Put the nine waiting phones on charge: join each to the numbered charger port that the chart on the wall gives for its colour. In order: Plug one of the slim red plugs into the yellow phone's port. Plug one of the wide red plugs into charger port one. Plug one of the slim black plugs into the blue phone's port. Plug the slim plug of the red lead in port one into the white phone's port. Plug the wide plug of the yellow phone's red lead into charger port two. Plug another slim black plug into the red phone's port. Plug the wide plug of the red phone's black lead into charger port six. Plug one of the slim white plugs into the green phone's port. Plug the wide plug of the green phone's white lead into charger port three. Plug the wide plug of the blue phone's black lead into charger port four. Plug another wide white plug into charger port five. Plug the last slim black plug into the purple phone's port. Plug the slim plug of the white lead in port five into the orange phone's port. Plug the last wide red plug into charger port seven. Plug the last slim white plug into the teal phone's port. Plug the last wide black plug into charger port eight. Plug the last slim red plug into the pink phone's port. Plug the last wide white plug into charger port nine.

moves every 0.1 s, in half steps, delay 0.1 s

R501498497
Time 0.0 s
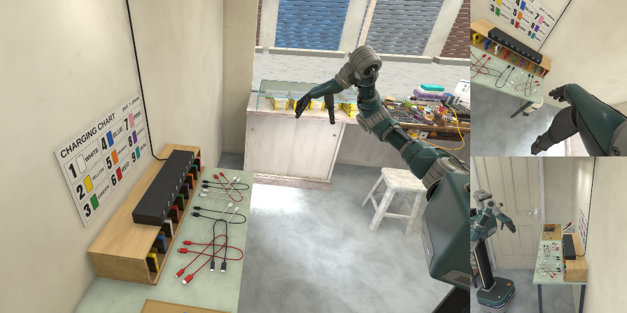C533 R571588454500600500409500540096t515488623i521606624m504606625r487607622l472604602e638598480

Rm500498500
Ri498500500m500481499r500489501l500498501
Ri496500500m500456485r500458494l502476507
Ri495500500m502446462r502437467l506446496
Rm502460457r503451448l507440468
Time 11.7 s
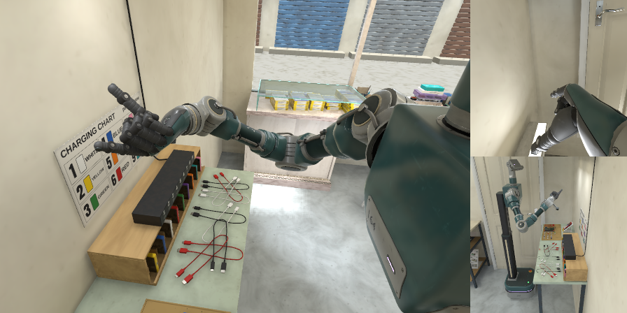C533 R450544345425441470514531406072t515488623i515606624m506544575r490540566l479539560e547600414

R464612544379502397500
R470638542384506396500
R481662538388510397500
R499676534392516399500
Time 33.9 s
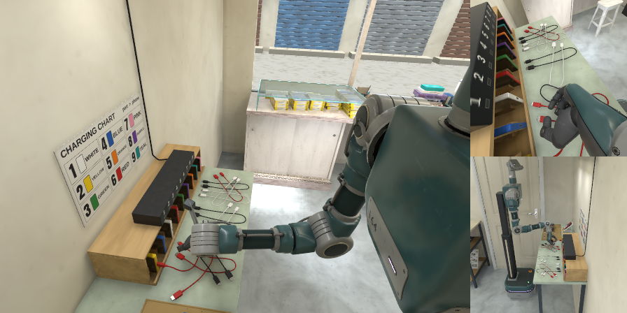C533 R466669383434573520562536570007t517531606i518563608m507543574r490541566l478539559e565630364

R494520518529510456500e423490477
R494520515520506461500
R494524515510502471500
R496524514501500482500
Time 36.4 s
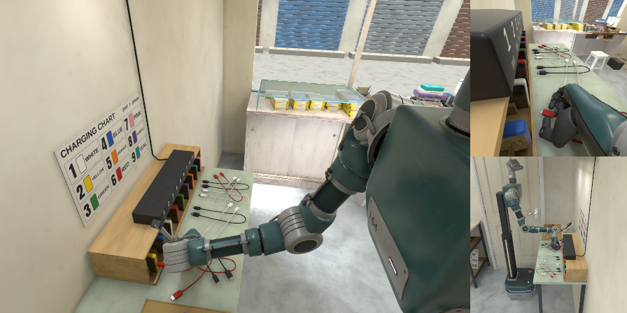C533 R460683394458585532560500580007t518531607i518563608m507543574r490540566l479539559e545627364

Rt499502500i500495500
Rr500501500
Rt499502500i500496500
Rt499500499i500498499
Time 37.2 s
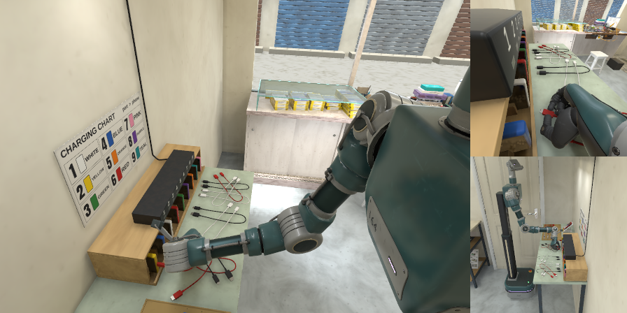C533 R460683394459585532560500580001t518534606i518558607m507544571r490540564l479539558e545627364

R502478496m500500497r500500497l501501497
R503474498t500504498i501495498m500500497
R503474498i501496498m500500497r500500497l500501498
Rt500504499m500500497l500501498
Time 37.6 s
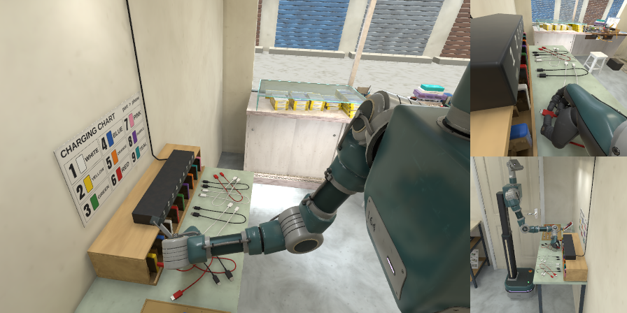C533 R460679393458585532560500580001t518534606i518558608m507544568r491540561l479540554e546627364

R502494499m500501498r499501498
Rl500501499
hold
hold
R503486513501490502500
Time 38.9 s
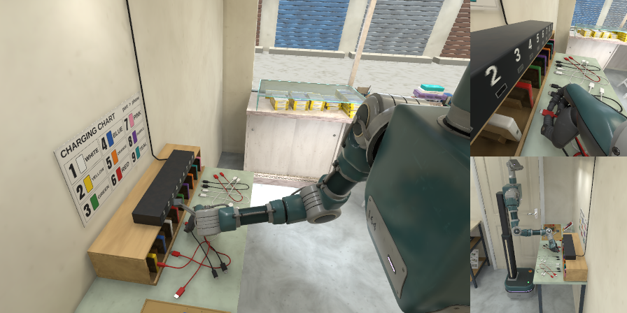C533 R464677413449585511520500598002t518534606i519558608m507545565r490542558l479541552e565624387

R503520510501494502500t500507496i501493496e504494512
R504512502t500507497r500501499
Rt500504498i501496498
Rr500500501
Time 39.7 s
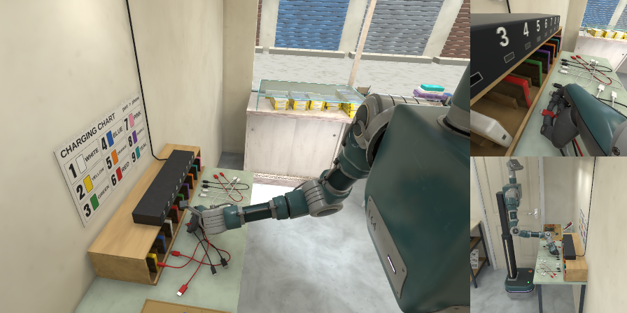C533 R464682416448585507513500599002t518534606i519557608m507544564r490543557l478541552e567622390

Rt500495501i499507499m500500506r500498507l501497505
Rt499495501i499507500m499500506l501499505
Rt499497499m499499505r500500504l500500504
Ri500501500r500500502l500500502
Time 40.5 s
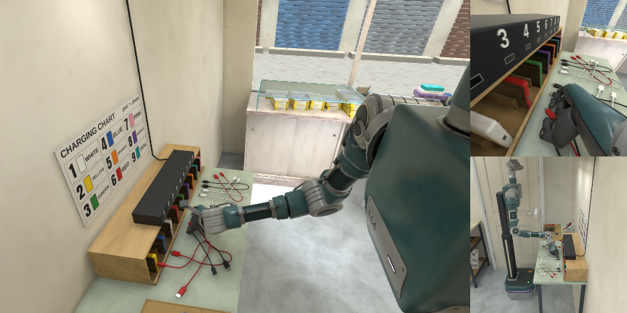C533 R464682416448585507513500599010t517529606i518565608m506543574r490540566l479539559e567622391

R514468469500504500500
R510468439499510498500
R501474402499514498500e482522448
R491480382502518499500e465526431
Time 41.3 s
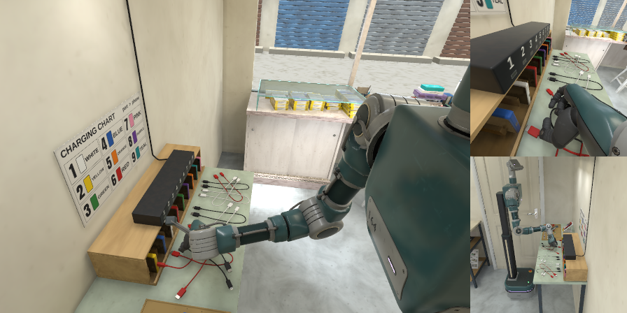C533 R463674389451586514527500596010t517529606i518565608m506543574r490540566l479539559e561628375

R491520482500502500500
hold
hold
hold
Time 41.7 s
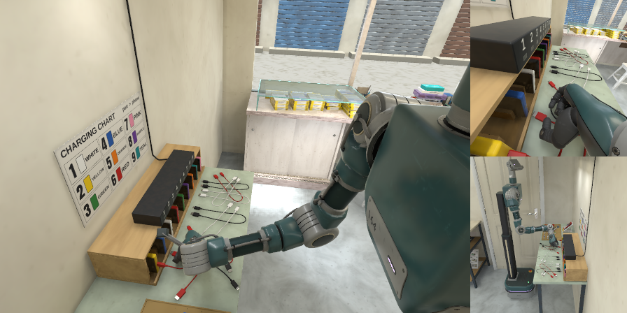C533 R461678384451586515530500595010t517529606i518565608m506543574r490540566l479539559e557628370

hold
hold
hold
R493508498500514500500t500498500i499502500
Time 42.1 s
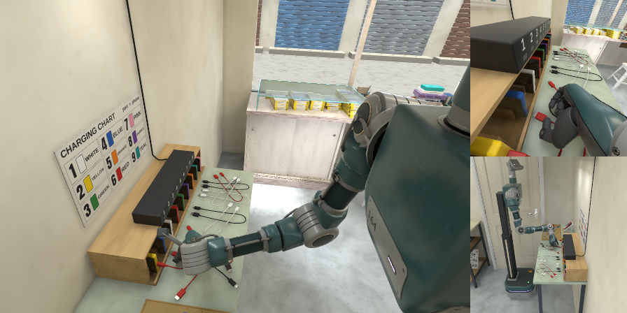C533 R461677384451586515530500596010t517529606i518565608m506543574r490540566l479539559e557628370

R485518497500524500500
R481524495500518500500
R487522500
R497516502
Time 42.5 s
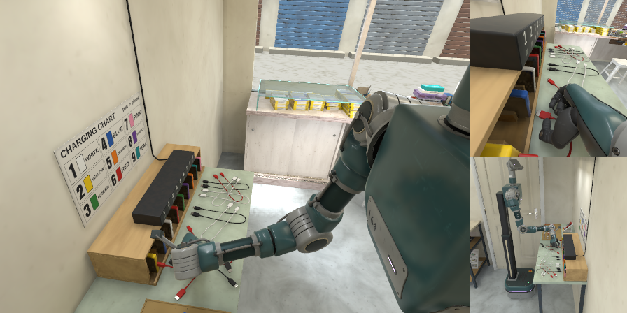C533 R458681384453586520540500592013t517527606i517567608m506543574r490540566l479539559e551628365

R501512502
R502510499
hold
Ri500501502
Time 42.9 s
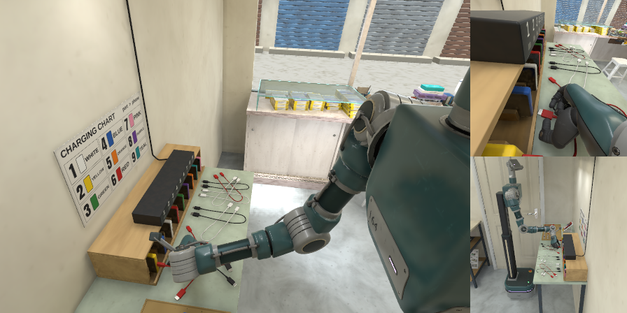C533 R457683384453586521540500592013t517527606i518566606m506543574r490540566l479539559e550628365

Rr500500501
Rt500502500i500499502
R500506497498500501500t500505500i500497501
Ri500497501
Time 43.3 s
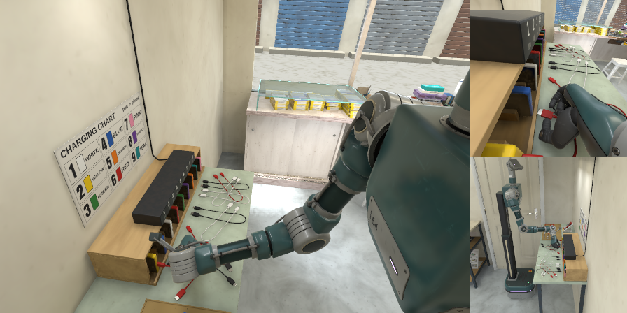C533 R458683384453586521540499592012t517527606i518566606m506543574r490540566l479539559e550628365

Ri500496501
Rt500502500i499502501
R501508494t500502500
Rt500502500
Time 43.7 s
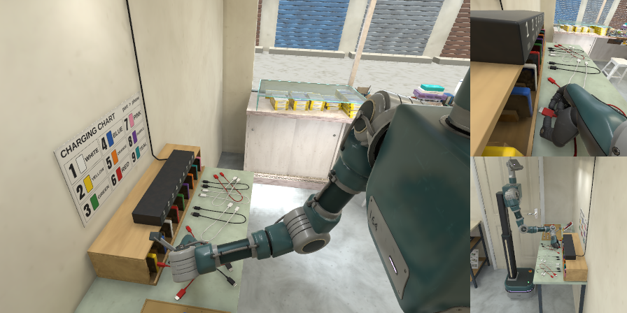C533 R458683385453586521541499591007t517532606i518564607m506543574r490540566l479539559e550628365

Rt500502500
Rt500502500
Rt500502500
Rt500502500
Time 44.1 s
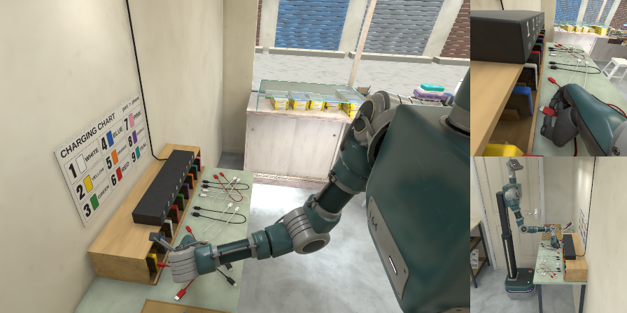C533 R457683385453586521540500592005t517534606i518565606m506543574r490540566l479539559e550628365

hold
hold
Rt500498499i500500501r500500499
Rt500501498i500497500m500500498r500500498l500500498
Rt501504497i501494499m501500497r500500497
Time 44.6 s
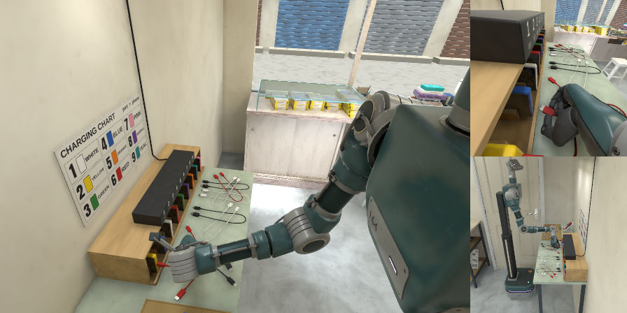C533 R457683385453586521540500592005t517535606i518565606m506543574r490540566l479539559e550628365

Rt501506497m501500497r500500497l501500497
R501506494m500500497r500500497
Ri500495499m500500497r500500497l501501498
Rm500500497r500500497l500500498
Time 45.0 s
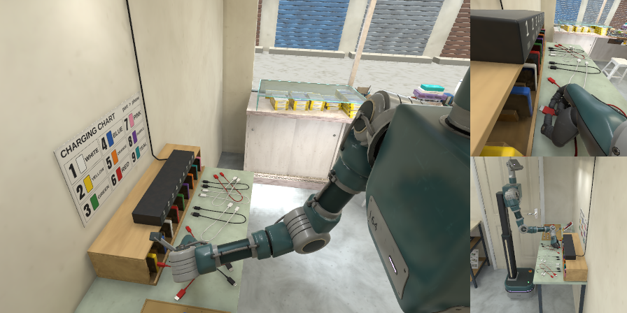C533 R458683385453586521540499591003t518536605i519564606m506543570r490540562l479539556e550628365

R501504494m500500497r500500497l500500498
R499496493m500500497r500500497l500500498
R501488492m500500497l500501498
R502480493i501494499m500500497r500501498l500501498
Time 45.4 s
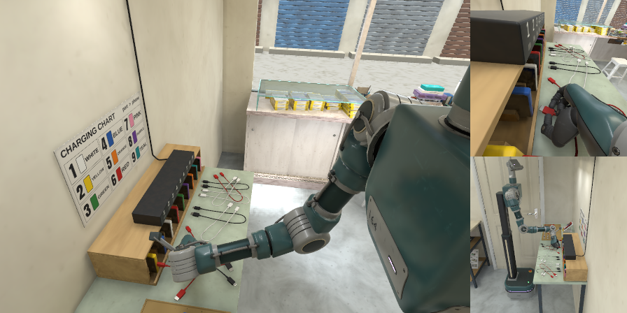C533 R457682384453586521540500592003t518536605i518564606m506543566r491540559l479540553e550628365

R502476496
R503474498
R502478499t501507498i501494498m500501499r499501499l500501499
R502486499
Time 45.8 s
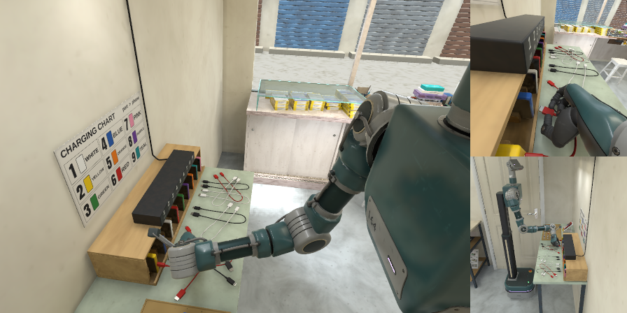C533 R457678384453586520540500592003t518535605i518563607m506543564r491541557l479541552e551628365

hold
Rt501507496m500501499r500502499
hold
R503496498
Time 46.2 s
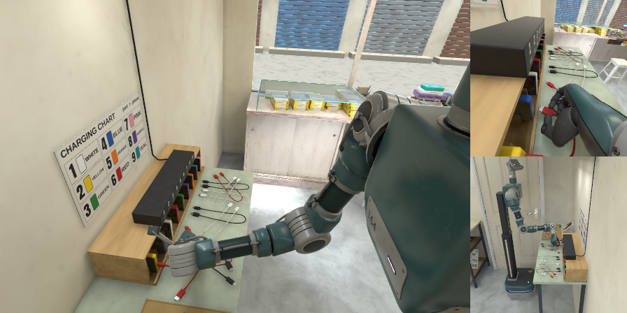C533 R457677384453586520540500592003t518536606i518563607m506545563r490543556l478542551e551628365

R506486498
R510474500e506500513
R514464502
R515462503
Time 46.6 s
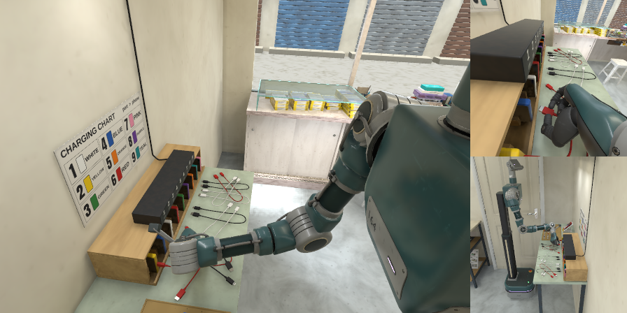C533 R458673384453586521540500592003t518536606i518563607m506545562r490543556l478542551e552628366

R511476501
hold
hold
hold
R510474500500496497500
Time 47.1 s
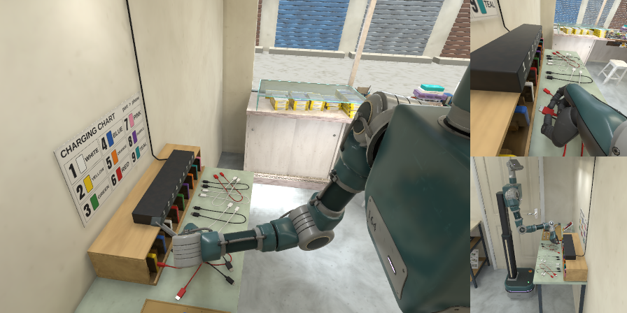C533 R460669385453586520540500592003t518536606i518563607m506545562r490543556l478542551e554628368

R520450502501488494500
R526430513500478490500
R523424520499470486500e522490559
R510430525498466484500
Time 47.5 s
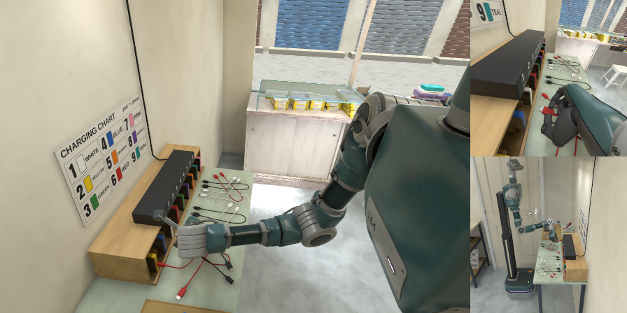C533 R463661386455588517533499594003t518536606i518563607m506545562r490543556l478542551e557628371

R493448526500468484500
R476470521501478489500
R469486512501488494500
R477494503
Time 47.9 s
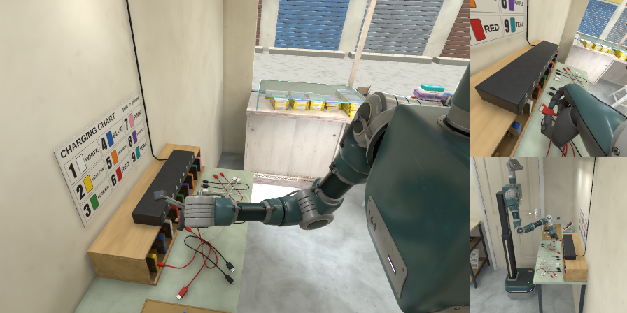C533 R463651391462592508512497599003t518536606i518563607m506545562r490543556l478542551e557625382

hold
hold
hold
hold
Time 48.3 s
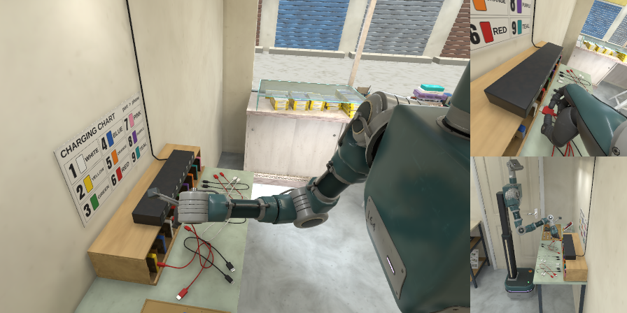C533 R459650391462592507510497599003t518536606i518563607m506545562r490543556l478542551e554625382

hold
R502502496
hold
hold
hold
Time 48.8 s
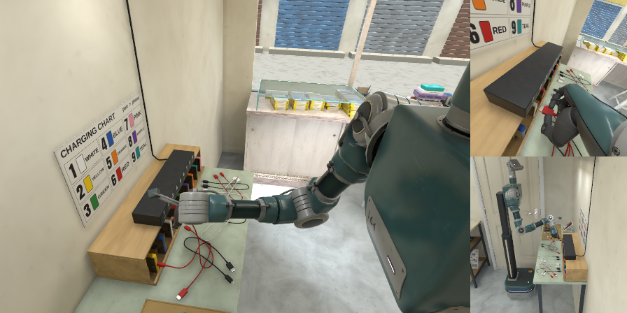C533 R459650391462592507510497599003t518536606i518563607m506545562r490543556l478542551e554625382

R493498501501500507500t500508495i501492496
R484500505502500512500t501509495
R482500506500500510500
R485498504
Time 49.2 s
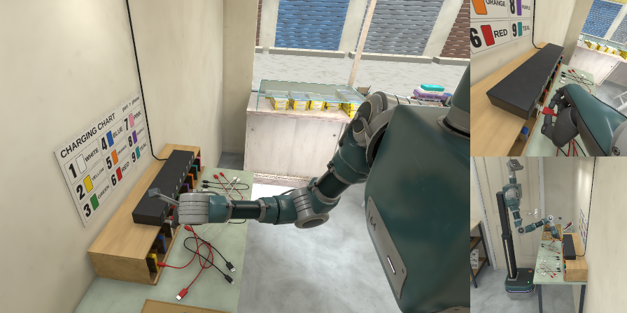C533 R457651392458590507510497599003t518536606i518563607m506545562r490543556l478542551e555625382

R487496500
R492498499
R496498498
R496498498
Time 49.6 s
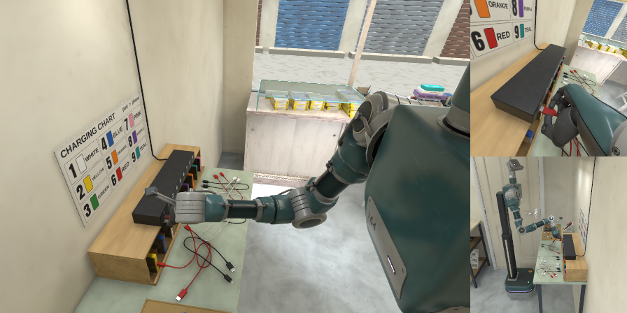C533 R455650393457590507511498599003t517536606i518563607m506545562r490543556l478542551e553624382

R496500498
R496502498
R496504498
R496504498
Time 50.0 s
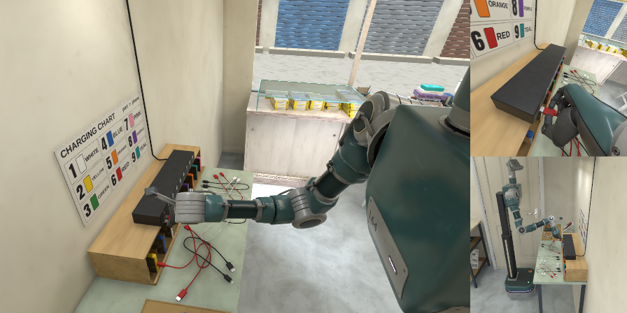C533 R455651393457590507511498599003t517536606i518563607m506545562r490543556l478542551e553624381

hold
R496500498
R496498498
R496496498
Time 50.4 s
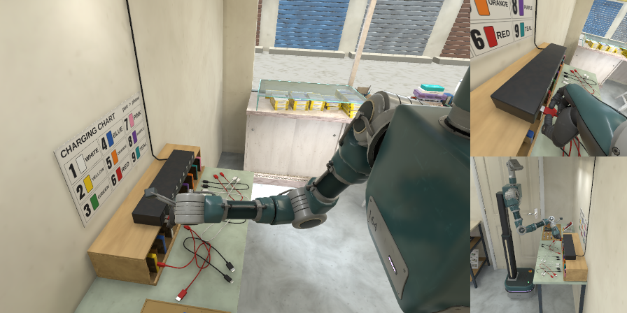C533 R454651393457590507511498599003t517536605i518563607m506545562r490543556l478542551e553624381

R494496499
R493496498
hold
hold
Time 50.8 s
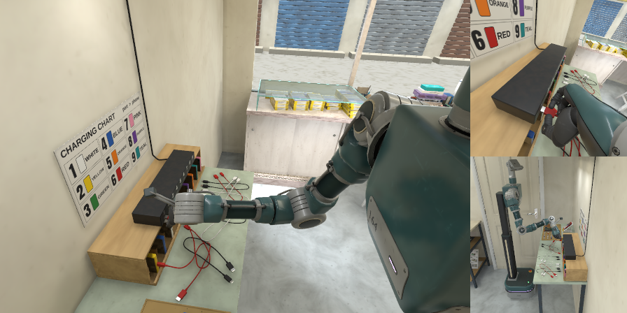C533 R454651393457590507511498599003t517536605i518563607m506545562r490543556l478542551e552624381

R496498498
hold
hold
R503498498e502496509
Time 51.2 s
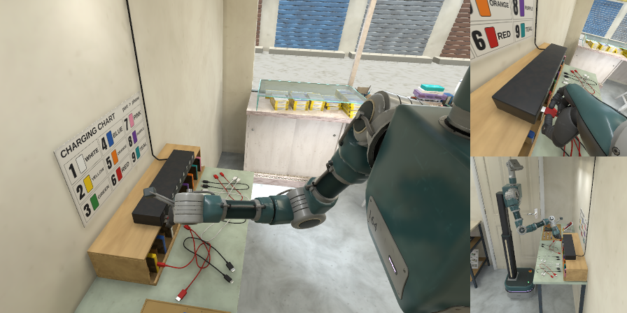C533 R454651393457590507511498599003t517536605i518563607m506545562r490543556l478542551e552624381

R510498497t502508497
R515500496t502507497
R516500495i501493497
R513498497
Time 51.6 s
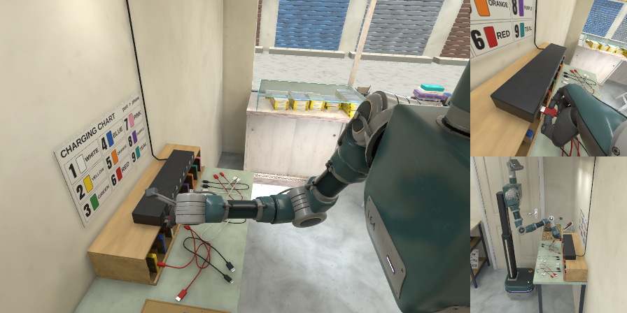C533 R455651393457590507510498599003t518536606i518563607m506545562r490543556l478542551e553624382

hold
hold
hold
R493494495t500508496i501492497
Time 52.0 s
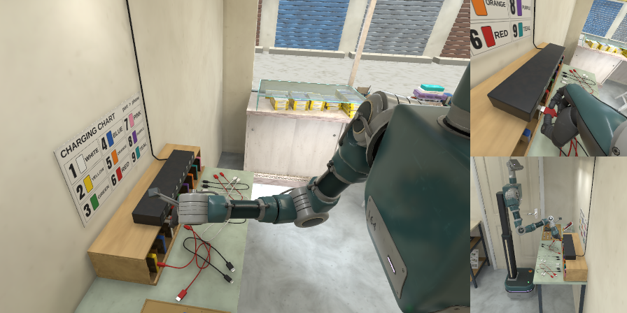C533 R456651393457590507510498599003t518536606i518563607m506545562r490543556l478542551e554624382

R488490494
R486492496501502502500t501509495i502491496
R489496499
R490498500
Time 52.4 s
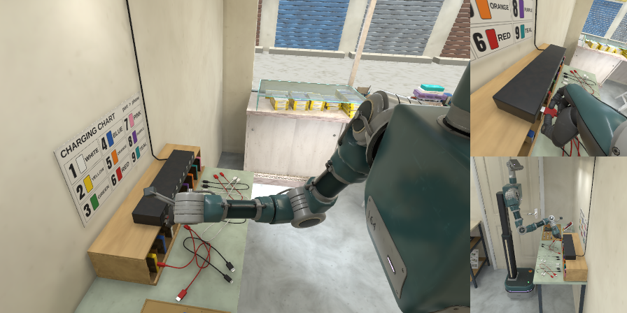C533 R454650392457590507511497599003t518536606i518563607m506545562r490543556l478542551e552624382

R490498500
hold
hold
hold
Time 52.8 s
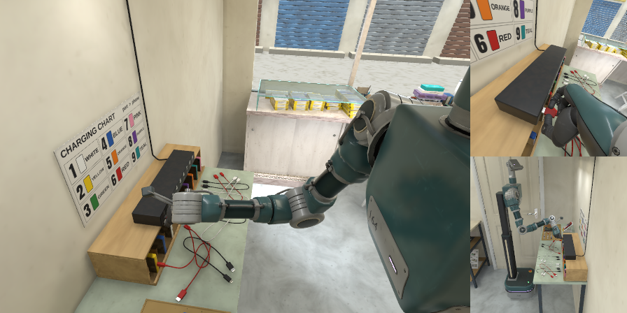C533 R453650393456590507512497599003t517536606i518563607m506545562r490543556l478542551e551624381

hold
hold
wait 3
R489496496t502511495i501489494m500500501
R479496496t503517491i503484491
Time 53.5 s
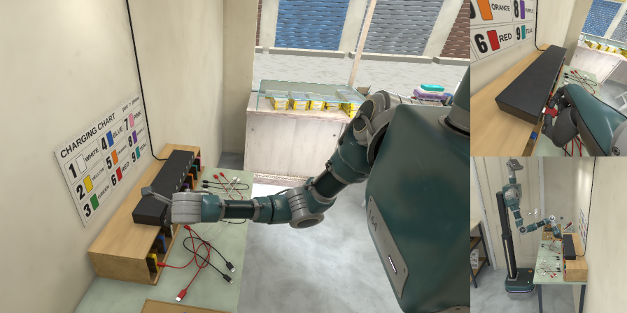C533 R453650393456590508512497599003t517536605i518563607m506545562r490543556l478542551e551624381

R475496497t504518490i504483490
R478496497500498500500i502482489
R479498496t504517489
Ri504482490
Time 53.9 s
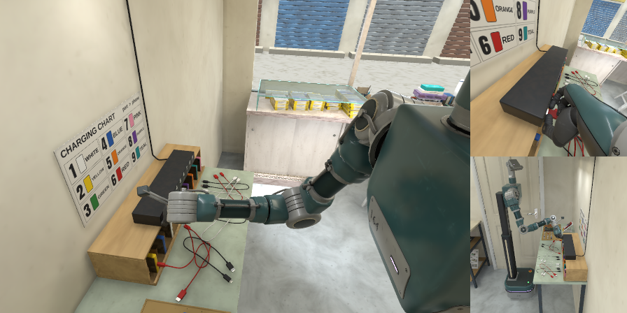C533 R451649393457590508512497599003t516537606i518563607m506545563r490543556l478542551e548623380

R489500496
hold
R492500496
hold
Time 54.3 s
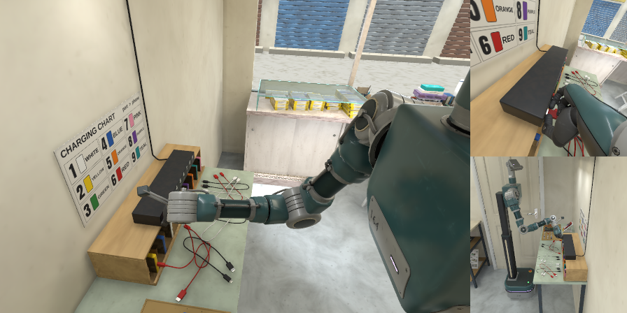C533 R451649393457590508512497599003t516537606i518563607m506545563r490543556l478542551e548623380

hold
R496498498t503514492i503486493
R500496500t501505498i501495498
R506498501t500499500i500501500
R510502500
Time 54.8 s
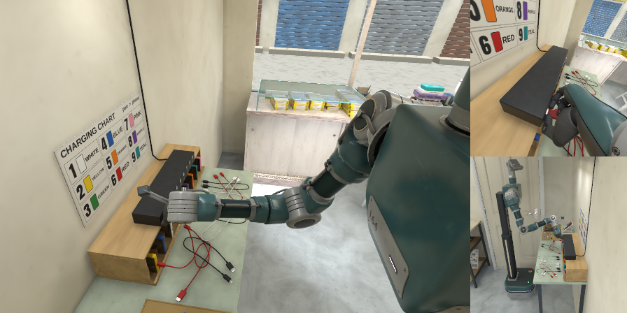C533 R451649393457590507511497599003t517536606i518563607m506545563r490543556l478542551e549624381

R520506499t500498500i500503500
R530508499t500498500e524502511
R533504497t500498500e526502513
R529502495i500499500
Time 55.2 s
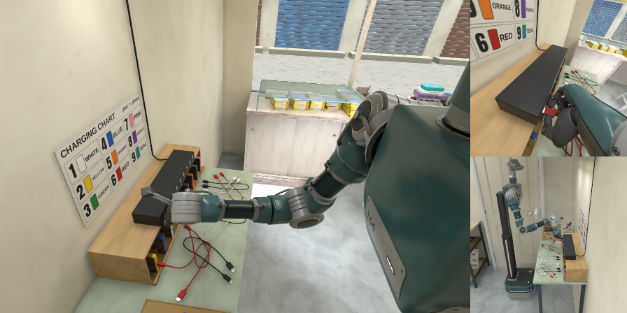C533 R453651393457590507511497599006t517534606i518566607m506545563r490543556l478542551e552624382

R518500494
Rt500497500m500499503r500498502l500499502
Rm500499506r500499504l500499503
Rt501497500m500500506r500497504l501497504
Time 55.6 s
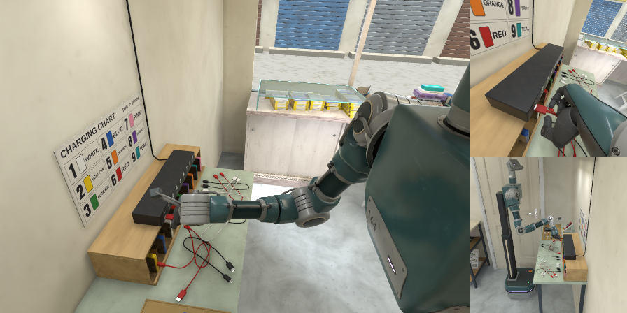C533 R457651393457590507511497599007t517533606i518565607m506545564r490543556l478541551e555625383

R502498499t501502500i500498500m500499508r500498508l501498507
Rt500504500i500495500
Rt500504500
Ri500495500
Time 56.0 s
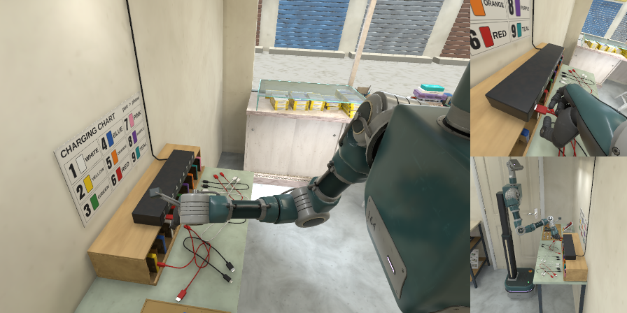C533 R457651393457590507511497599006t517532606i518563608m506543573r490540565l479539559e555624383

Ri500495500
Rt500501500i500495500
Rt500500499i500498499
Rt501505497i501495496m500500498r500501498l500501498
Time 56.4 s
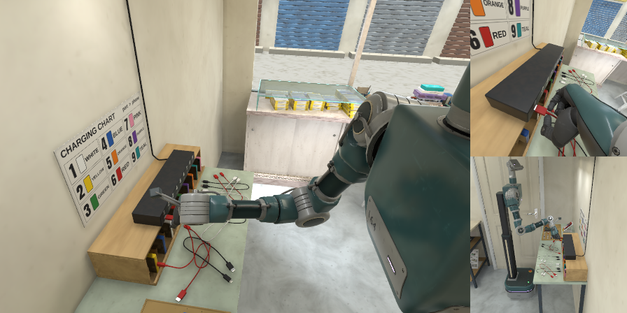C533 R457651393457590507511497599002t517534607i518559609m506543574r490540566l479539560e555624383

Rt501509495i502492494m500500497r500500497l501500497
Rt501510495i502491494m500500497r500500497l501500497
Rt501511494i502489494m500500497r500500497l501500497
Rm500500497r500500497
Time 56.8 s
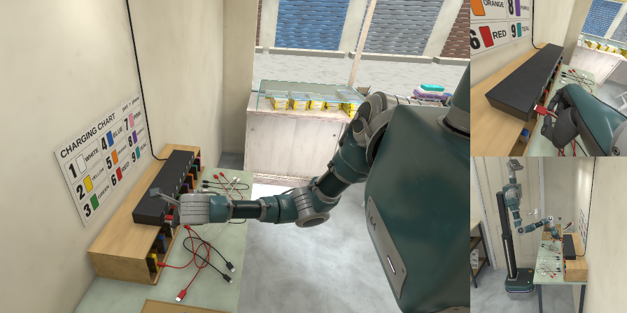C533 R457651393457590507511497599002t517534606i518559608m506543571r490540563l479539557e555624383

Rm500500497r500500497l500500498
R499498498m500500497r500500497l500500498
R496498498
R492498499m500500497r500501498l500501498
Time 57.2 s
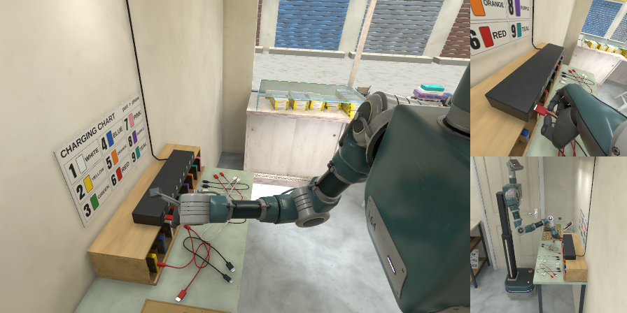C533 R457651393457590507511497599002t517534606i518559608m507543567r490540560l479539554e555624383

R487498500
R480496498
R478494497t503511495m500501498r499501499l500501499
R479494496
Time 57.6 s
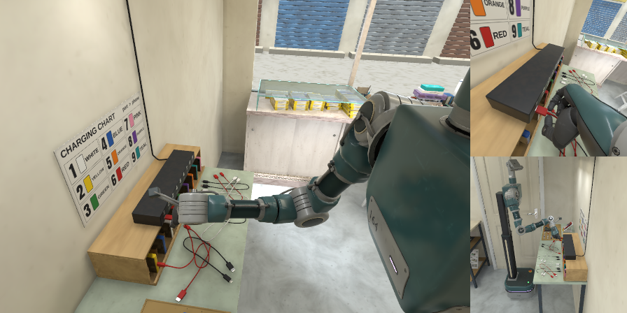C533 R456651393457590507511497599002t515534606i518559608m507543565r490541558l479540552e554624382

hold
Rm500501499r500501499l500501499
hold
hold
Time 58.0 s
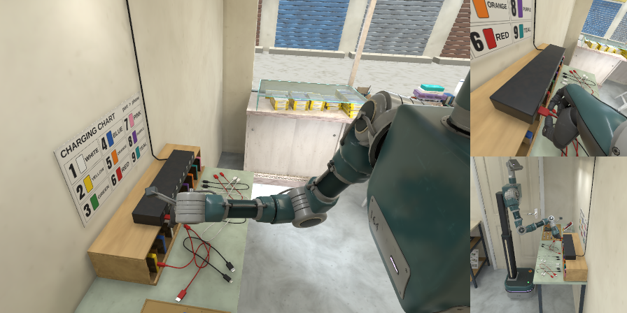C533 R455650393457590507511497599003t515534606i518560609m507544563r490542557l478541551e552624382

R495498497t502506498i501493497
R498498494t500501500i500499500l500499500
R499498496t500499500i500501500
R501498494t500498500i500502500
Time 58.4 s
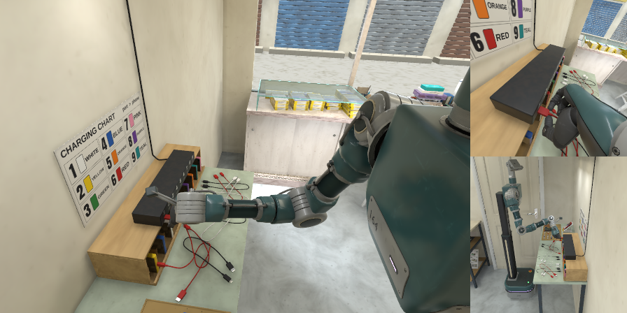C533 R455650393457590507511497599004t514534606i518560609m507545562r490542556l478542551e553624382

R502494496t501497500i500502499
R505486496t500496500i500502499
R510472497i500503499
R515464496t500498500i499503500m500499502r500499501l501500501
